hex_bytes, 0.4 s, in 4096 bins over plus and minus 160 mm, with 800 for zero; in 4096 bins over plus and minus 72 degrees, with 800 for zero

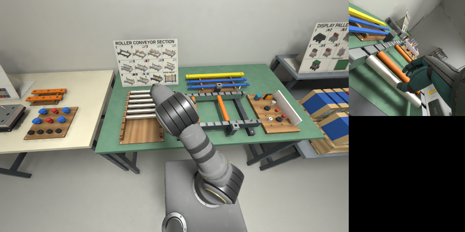R 79 567 456, 31 95 3, 95 -31 8, 27, tips 13 19 104, 20 59 105, 5 59 105. Base. Camera 1466, 0 82 57, 100 0 0

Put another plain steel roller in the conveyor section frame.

80C51D6857F58BC5C6A96800800800800800800800800800800800800
